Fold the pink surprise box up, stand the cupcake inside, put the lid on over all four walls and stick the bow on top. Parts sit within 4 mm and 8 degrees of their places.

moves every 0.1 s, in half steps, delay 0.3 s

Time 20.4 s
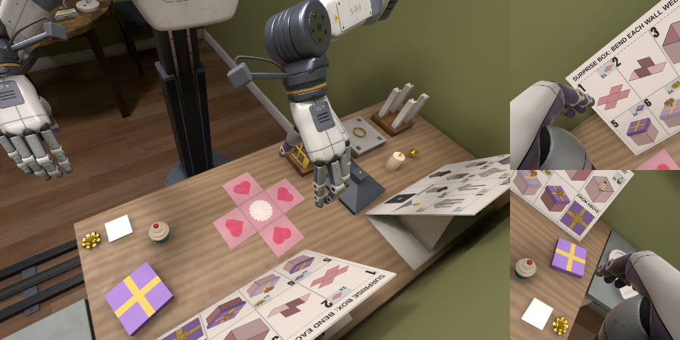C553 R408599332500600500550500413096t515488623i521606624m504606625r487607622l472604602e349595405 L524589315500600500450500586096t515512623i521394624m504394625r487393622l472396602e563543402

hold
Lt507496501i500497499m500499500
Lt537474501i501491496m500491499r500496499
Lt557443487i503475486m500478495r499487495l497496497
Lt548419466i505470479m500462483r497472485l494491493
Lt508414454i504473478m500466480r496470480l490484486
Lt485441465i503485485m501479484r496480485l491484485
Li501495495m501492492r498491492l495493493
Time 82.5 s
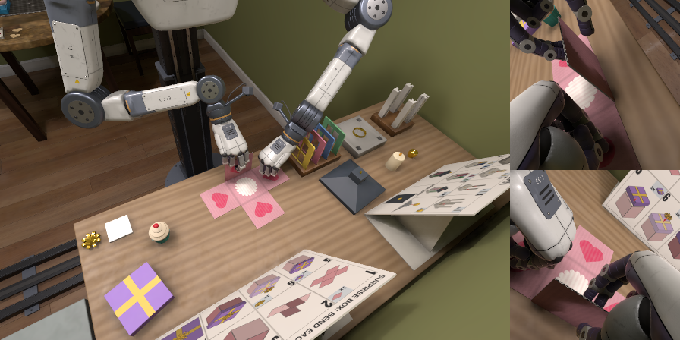C553 R493651370500600500554500416022t515528624i523565625m506565625r490540566l479539560e397615382 L519668375499600499580501560000t521456581i519461620m506456574r490460566l478461560e580570439

Rt500502500i500496500m500496500
Rt500505500i500495500m500495500 L502504503
Rt500505500i500495500m500494500 L504496502i499497501
Rt500504500i500495500m500495500 L506482498
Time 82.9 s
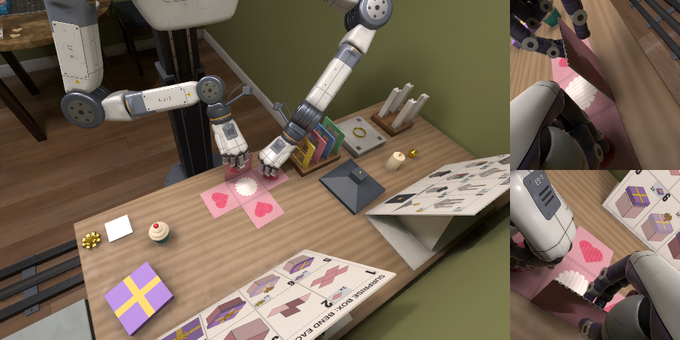C553 R493651369500600500554500416012t515532624i524560626m506560626r490540566l478539560e397615382 L519668375499600499580501560000t521456581i519461620m506456574r490460566l478461560e580570439

Rt500504500i500495500m500495500 L508464490i499498501
Rt500504500 L510450482500494500500i499495503
Rt501507498i499496499m500496498r500500499 L512446475500484500500i499494503
Rt502518493i498492496m499492495r500500497l501500497 L517448467500472500500
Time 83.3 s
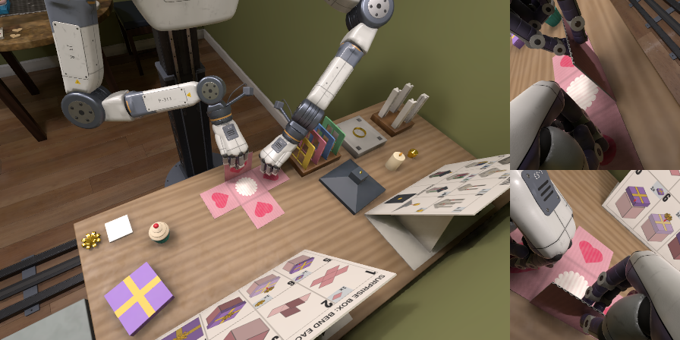C553 R494651369500600500554500416001t515537624i524553626m506553626r490540566l478539560e397615382 L520666375500600500580500560000t521456581i518459621m506456574r490460566l478461560e581569440

Rt503527487i496487493m498488492 L519452464500464500500
Rr500500497 L522456461500460500500
Rt504526488i497486494m501487493r500500497l501500498 L522462457500458500500
Rt504526488r500500497l501500498 L520466454500458500500
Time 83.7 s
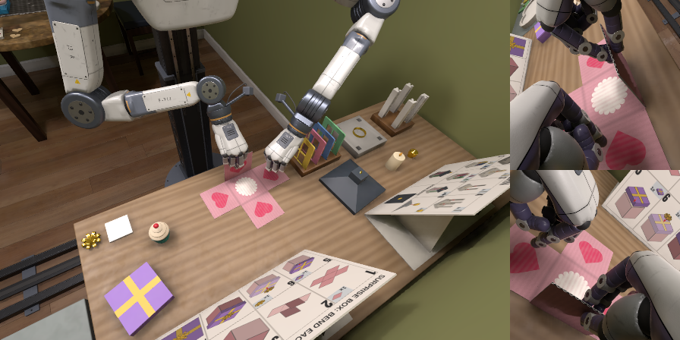C553 R494651369500600500554500416000t515540624i524551625m506552625r490540564l479539558e397615382 L523655370500600500572501570000t521456581i517452625m506456574r490460566l478461560e583565441

Ri496485494r500500497l500500498 L520472451500458500500
Rt502527487r500500497l500500498 L518474447500460500500
L515474447500460500500e488516482
Ri496485493m503488493r500501498l500501498 L513476446499458498500
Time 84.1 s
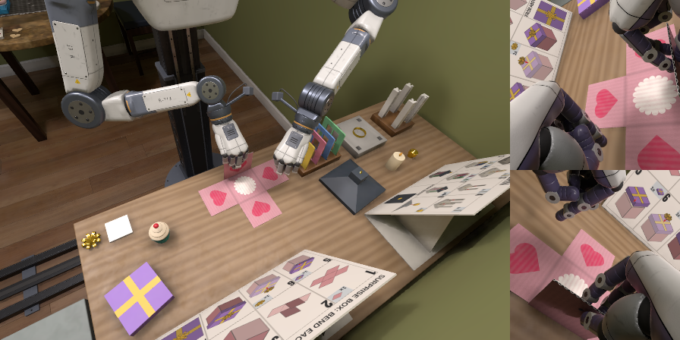C553 R494651369500600500554500416000t516539624i527550625m502550625r490540561l479539555e397615382 L527648361500600500550500587000t521456581i517452625m506456574r490460566l478461560e583567444

L512476442499458498500
L508480442500460500500
Rt501526488m498490495r499501499l500501499 L508482442500460500500
L507484445500458500500
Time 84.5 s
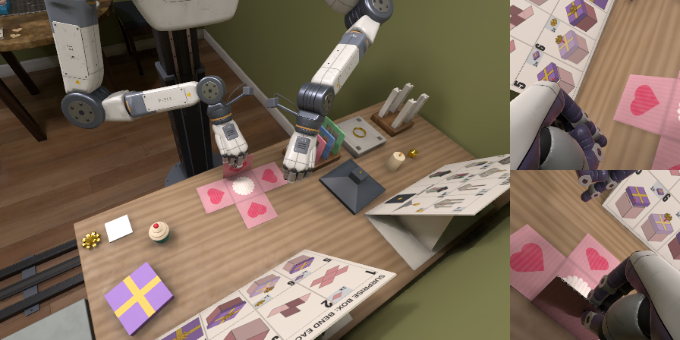C553 R494651369500600500554500416000t516541624i518552626m506550625r490540558l479540553e397615382 L530643351500600500523500597000t521456581i517452625m506456574r490460566l478461560e581570441

L503482443499458498500
Rt500526488i503484493m500490494r500501499l500501499 L499482441499458498500
L494486437499460498500e458510439
L490490437500460500500
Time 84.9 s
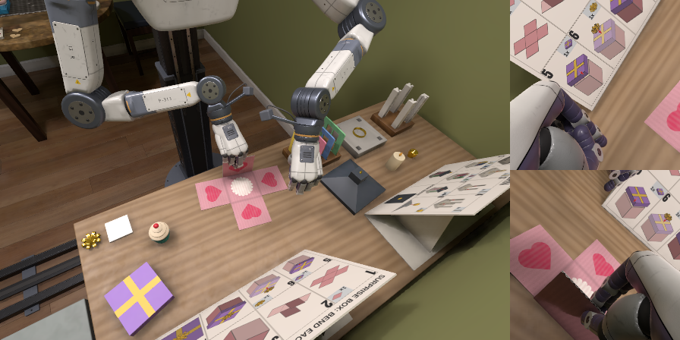C553 R494651369500600500554500416000t516540624i517552625m505549625r490541557l478541552e397615382 L532639340499600500496500600000t521456581i517452625m506456574r490460566l478461560e576574434

L487494437499458498500
Rt499526488r500501499 L485498445502462499500
L485498452501466497500
L486496461499474498500
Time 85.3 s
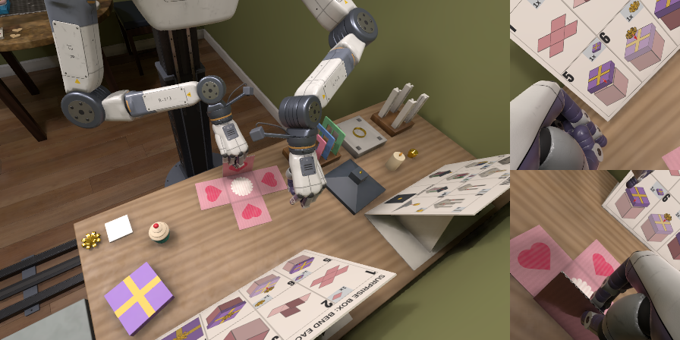C553 R494651369500600500554500416000t515540624i517552625m507550625r490542556l478542551e397615382 L530637328499600500468500595000t521456581i517452625m506456574r490460566l478461560e568577423

Rt498526487i502483492 L489496472499480498500
L493498483500488500500
Rt497526487i501484492 L497500492500494500500
Ri498488495
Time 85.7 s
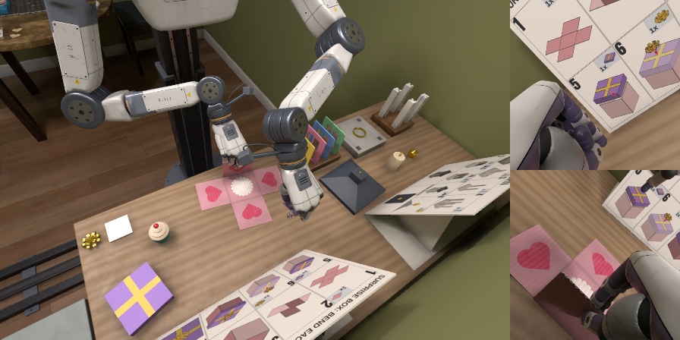C553 R494651369500600500554500416000t515540624i517552625m507550625r490543556l478542551e397615382 L528636319500600500449500586000t521456581i517452625m506456574r490460566l478461560e558579413

hold
Rt498526488i501485493 L498500501
Ri499486494m498488493 Li500499500
Ri499488495 Lt507495504i498484504m500500505r500500501
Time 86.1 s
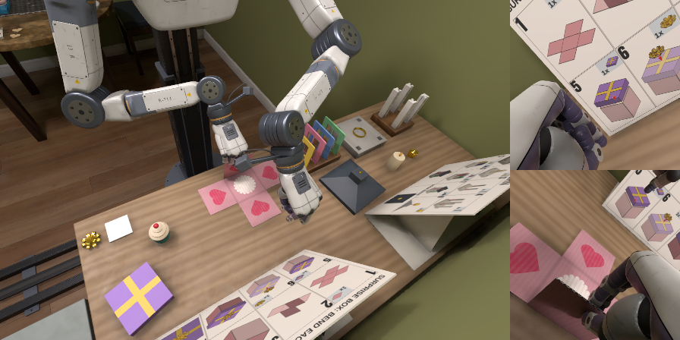C553 R494651369500600500554500416000t515540624i520552625m507551625r490543555l478542551e397615382 L527636317500600500445500584000t521456581i517452625m506456574r490460566l478461560e555579410

Lt521479508i497449501m499489532r499500518l500501506
Ri498490496m497487493 Lt529465505i503421486m497446550r497477546l497493528
Ri497493497 Lt527457496i507426471m498403527r494426546l487457543
Lt515459482i510456474m500406491r493401511l481423521
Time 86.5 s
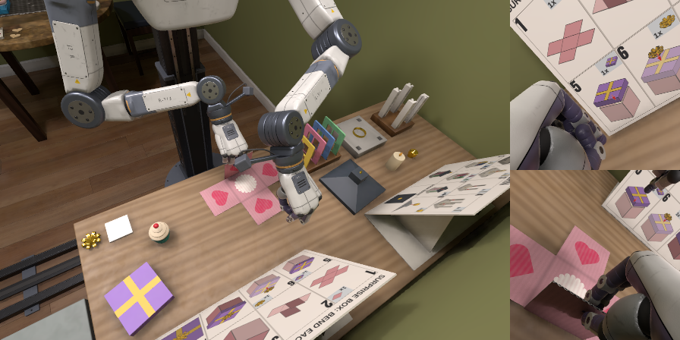C553 R494651369500600500554500416000t515540624i524550625m508551625r490543555l478542551e397615382 L527636317500600500445500584000t526453584i516443627m506457579r490460568l478461560e555579410

Rt502526488i497491496m503488494 Lt502474485i508478480r496424483l484431497
Lt496488490i504495495m501487490r500478489l496469489
Lt497498500i501505503m500504503r500497497l500491493
Ri497489495m502487492 Lt503503502i498530514m500522513r501509506l502500500
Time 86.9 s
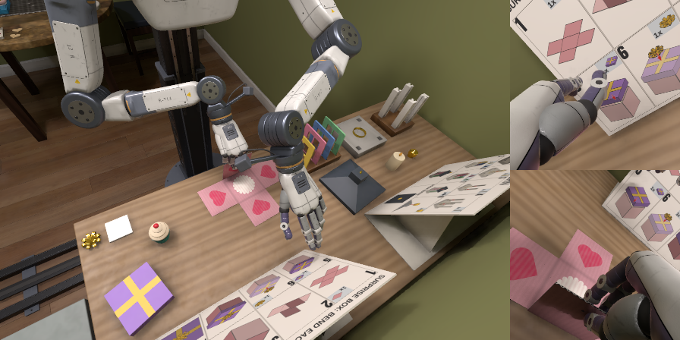C553 R494651369500600500554500416000t511540624i524551626m501551625r490543555l478542551e397615382 L527636317500600500445500584027t561402578i523364605m504356611r483374613l461402602e555579410

Lt505505504i498548508m500544512r502529509l504514506
Lt504505504i498547496m500550501r503547505l506534506
Ri497492496m496485491 Lt506505503i499528492m500539493r502544495l506538500
Lm500520493r501525493l504527494
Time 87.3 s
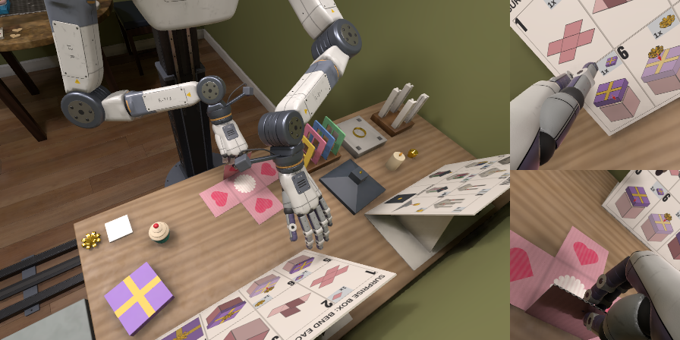C553 R494651369500600500554500416000t512540624i524550625m508552626r490543555l478542551e397615382 L527636317500600500445500584009t558398576i524381612m504366615r484368608l460385592e555579410

Rt504525488 Li500503499
Lt501501501i500501499r500504498l501505497
Ri497490496m500486492 Ll501503498
R500498500497500499500
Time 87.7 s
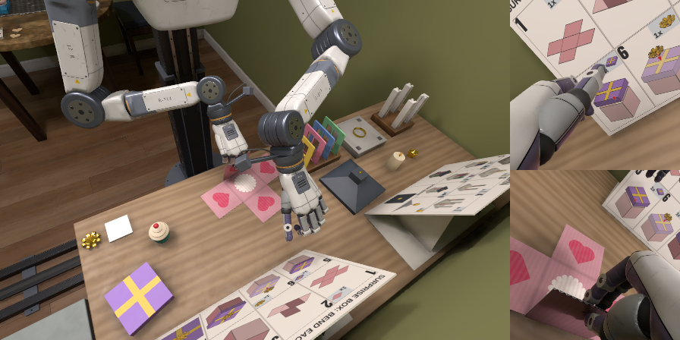C553 R494651369500600500554500416000t511541623i524550625m505552626r490543555l478542551e397615382 L527636317500600500445500584000t564403579i523419606m504415612r486419608l467428594e555579410

R499494498496500498500
R497494495494502494500t504525489i497489495m496484491
R495494492490504492500
R492496488485504488500
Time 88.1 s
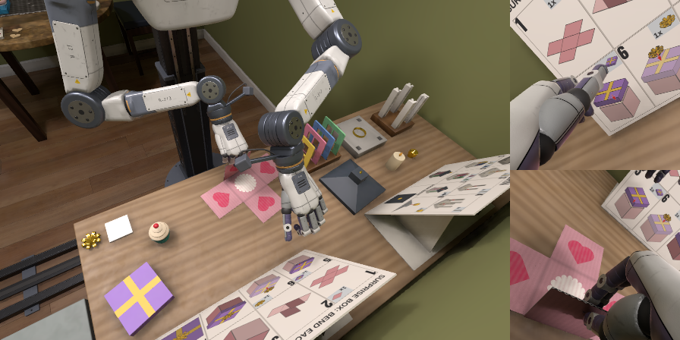C553 R494651369500600499554499416000t512541623i523551625m509552625r490543555l478542551e397615382 L527636317500600500445500584000t565404580i523420605m504416611r486422606l468432591e555579410

R490496485484504487500t506525488m499485491
R490498485483504485500
R491500487482504483500
R493502486479506483500e473496506
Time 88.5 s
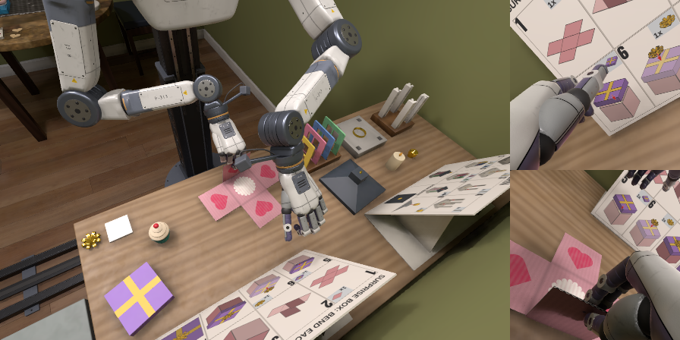C553 R493649367507599492552490415000t511540624i523550625m505552625r490543555l478542551e395615382 L527636317500600500445500584000t565404580i523420605m504416611r486422606l468432591e555579410

R492504484477506484500t507525488m497484491
R492502484477506484500
R491504487478506485500
R494506487481504486500
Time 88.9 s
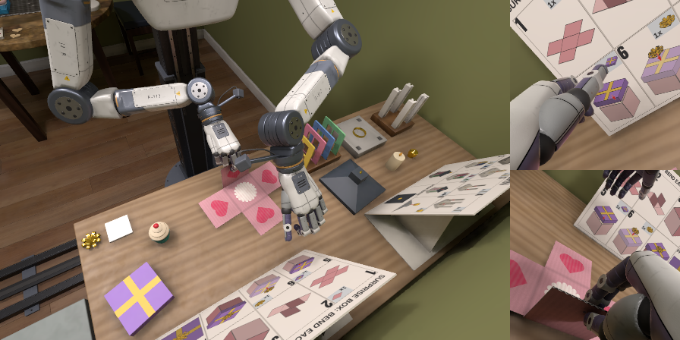C553 R491649364517596479547473416000t512541623i523550625m508552625r490543555l478542551e389614384 L527636317500600500445500584000t565404580i523420605m504416611r486422606l468432591e555579410

R495508489482504488500
R496508491485504488500
R497510492486504490500
R500508493490504492500
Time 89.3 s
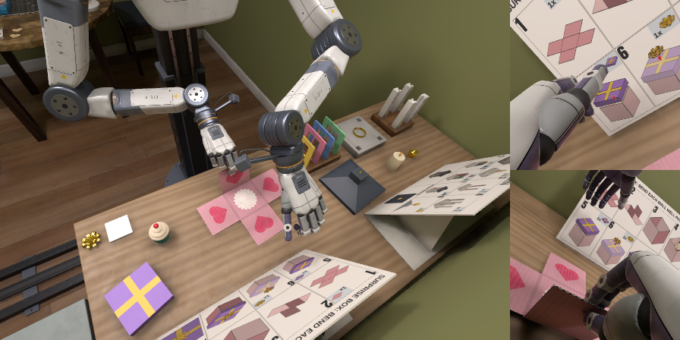C553 R490650360525590465541457419000t513541623i523551625m507552626r490543555l478542551e385613386 L527636317500600500445500584000t565404580i523420605m504416611r486422606l468432591e555579410

R499508496492502496500t508525489m498484490
hold
R499502498
Rm499485492
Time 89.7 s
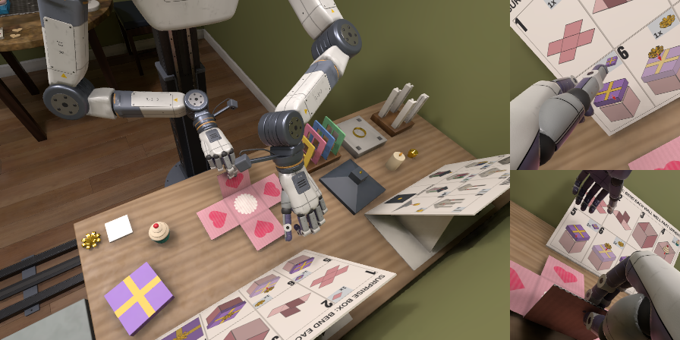C553 R490651358529585457536448422000t513541623i523551625m507552626r490543555l478542551e384614388 L527636317500600500445500584000t565404580i523420605m504416611r486422606l468432591e555579410

hold
R500500500
R498502501499500498500m496483489 L498504501
R496504505494500494500 L497512502
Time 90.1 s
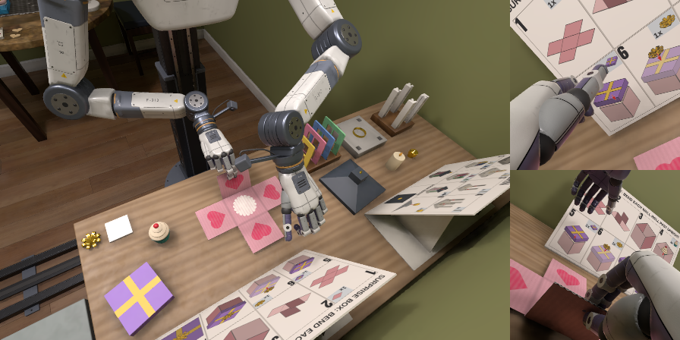C553 R490652358530585456536447423000t513541624i523551625m507552626r490543555l478542551e384614388 L527636317500600500445500584000t565404580i523420605m504416611r486422606l468432591e555579410

R494506509487500492500 L493524504
R492508513482500488500 L490534507e494510502
R490510514480500487500 L488542508
R490512514478500485500t508526488 L488544508
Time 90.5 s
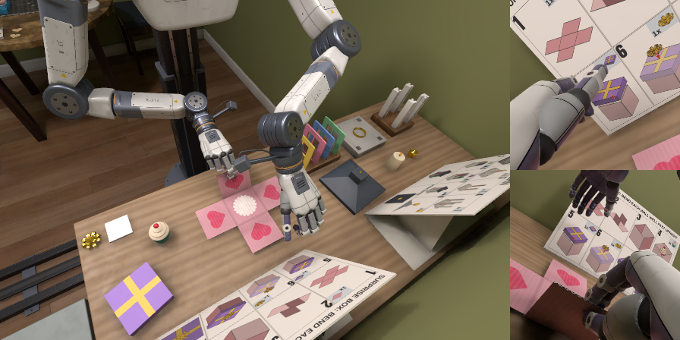C553 R490652358532583454535445424000t514541624i523551625m507552625r490543555l478542551e384613388 L527637317500600500445500584000t565404580i523420605m504416611r486422606l468432591e555580410

R492512513481500486500 L488540508
R495510511486500490500 L492530505
R497504507491500494500 L495518503
R499502503 L497510502
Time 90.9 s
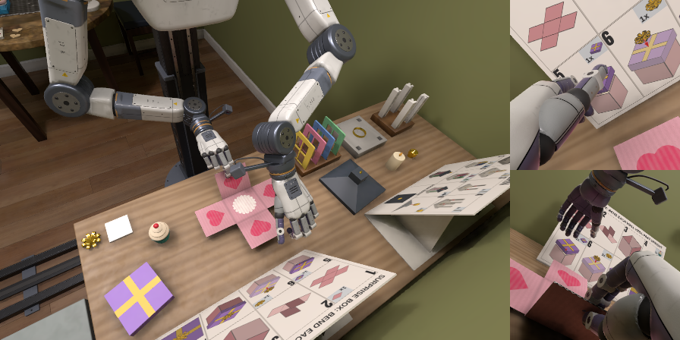C553 R488654361539573443529432433000t514541624i523551625m507552625r490543555l478542551e382614391 L524645319500600500445500584000t565404580i523420605m504416611r486422606l468432591e553582411

hold
L500500500
hold
L499502498498502501500
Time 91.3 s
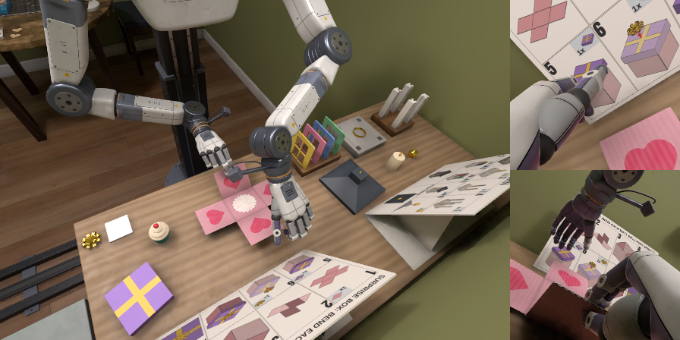C553 R488654362541568440526427436000t514541624i523551625m507552625r490543555l478542551e383614392 L523649320500600500445500584000t565404580i523420605m504416611r486422606l468432591e551584411

L484522494498508501500
Rt509526488 L470544491499514503500
L470558494501512502500
L483558499500506500500
L491548504e481512500
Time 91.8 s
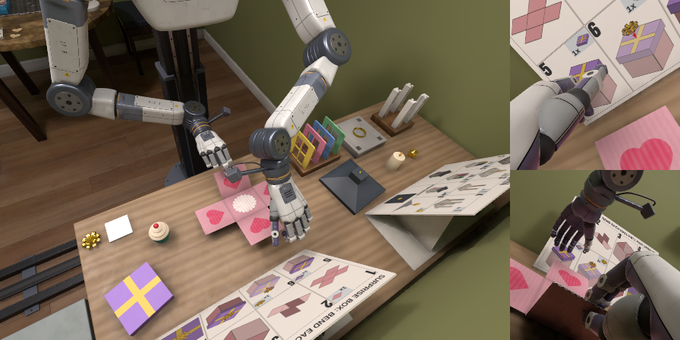C553 R488654362541568440526428436000t514541624i523551625m507552625r490543555l478542551e383614392 L521651319500600499448500586000t565404580i523420605m504416611r486422606l468432591e551585412

L496532508
L493518514
L490510521
L489502519
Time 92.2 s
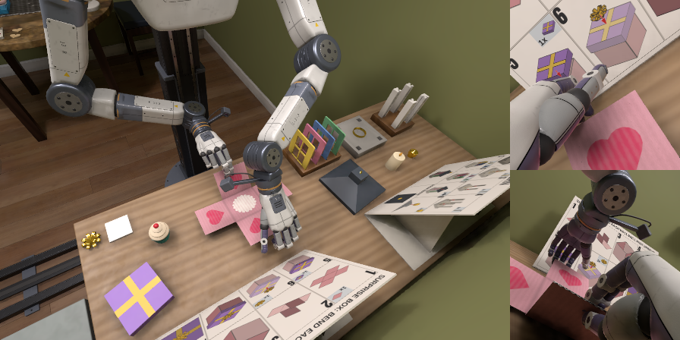C553 R488654362541568440526428436000t514540624i523551625m507552625r490543555l478542551e383614392 L518662319499600500452500588000t565404580i523420605m504416611r486422606l468432591e545589411

L493498514
L495498511
L497500509
hold
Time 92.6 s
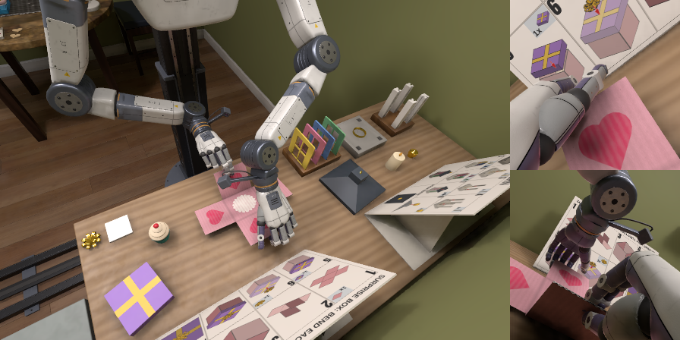C553 R488654362541568440526428436000t514540624i523551625m507552625r490543555l478542551e383614392 L516663322499600499452500588000t565404580i523420605m504416611r486422606l468432591e545590413

hold
L500500500
hold
hold
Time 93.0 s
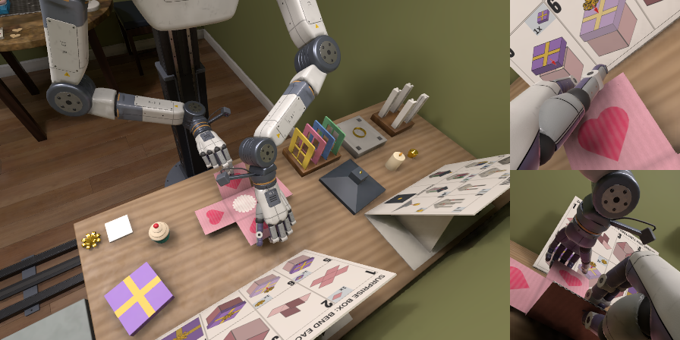C553 R488654362541568440526428436000t514540624i523551625m507552625r490543555l478542551e383614392 L515663323499600499452500588000t565404580i523420605m504416611r486422606l468432591e546591414

R501498494508500504500e499498491 L500500500504500502500
R504494488514500510500t510526488 L500502500508500504500
R510488482522500515500 L501504497514500507500
R513486480526500518500 L501506497519500511500
R515484478533500521500 L502506496523500513500
R515486478533500521500 L502506496525500512500
R516490477530500521500 L502506496525500512500
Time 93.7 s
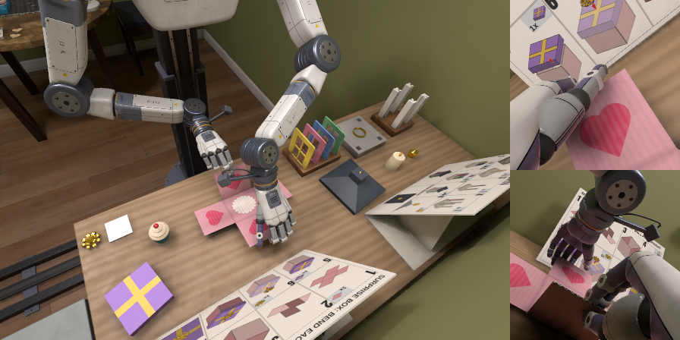C553 R488654360537575445530434431000t515540624i523551625m507552625r490543555l478542551e383614390 L515663324497600504452495587000t565404580i523420605m504416611r486422606l468432591e545590413

R516492477529500519500e531500470 L501504497522500512500
R516492480525500517500 L502504499517500511500
R512494485519500514500 L500502500512502507500
R507496493511500510500 L500502500
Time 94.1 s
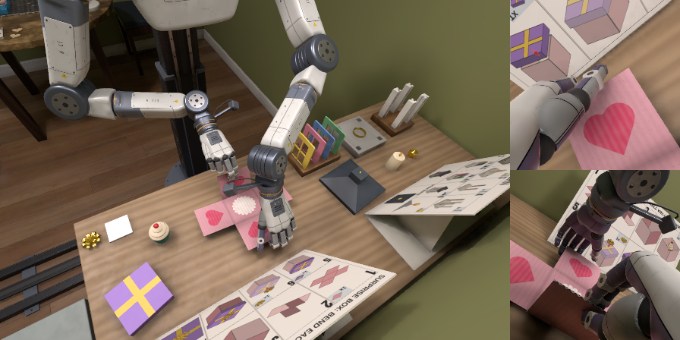C553 R491652356525589463538455419000t515541624i523552625m507551625r490543555l478542551e385614387 L515665324488597520453476585000t565404580i523420605m504416611r486422606l468432591e542588408

L500500500503500501500
hold
hold
hold
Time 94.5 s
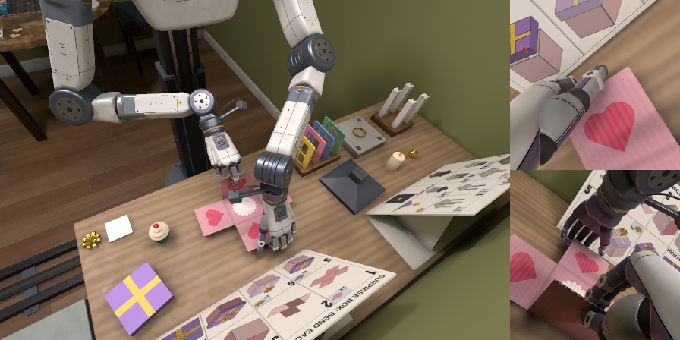C553 R493651354517596476542471414000t516540624i523552625m507551625r490543555l478542551e391614383 L515665324483594529455466583000t565404580i523420605m504416611r486422606l468432591e539586405

Rt504513495i499494497m498492495
Rt499500500i500499500m500499500
Rt500498500i500502500m501502500
Rt500496500i500504500m501504500
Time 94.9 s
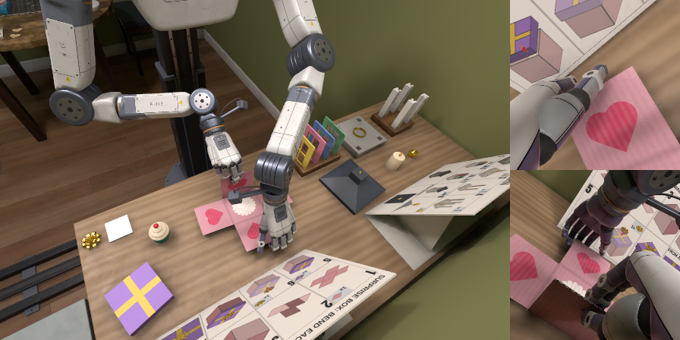C553 R493651354516596476542471414000t516540624i523552626m507551625r490543555l478542551e391614383 L515665324483594530455466582000t565404580i523420605m504416611r486422606l468432591e539586405

Rt501490499i501513500m500512499r500499502l500499501
Rt500481500i499519500m500519500r500498506l501497503
Rt500487500i499514499m499515500r500499504l500499504
Rr500497504l500499503
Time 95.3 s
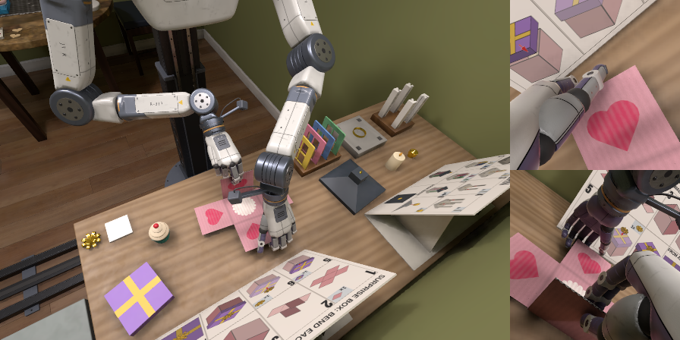C553 R493651354516596476542471414004t515536624i524556626m507555625r490543556l478542551e391614383 L515665324483594530455466582000t565404580i523420605m504416611r486422606l468432591e539586405

Ri500501500r500498504l501499505
hold
Rl501500504
Rr500501502
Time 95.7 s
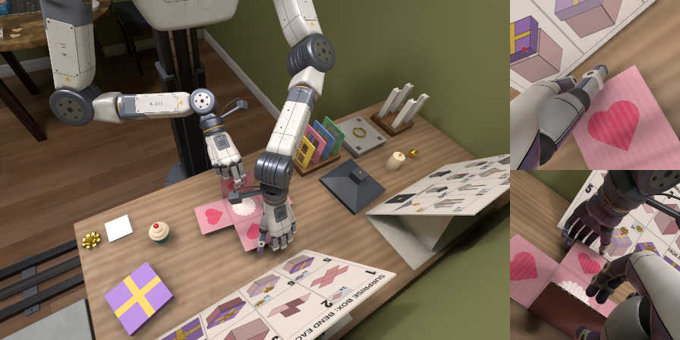C553 R493651354516596476542471414035t515522624i523572625m506572625r490540561l478540555e391614383 L515665324483594530455466582000t565404580i523420605m504416611r486422606l468432591e539586405

R498492501l500500501
R498478504
R496464505
R493456504r500500501
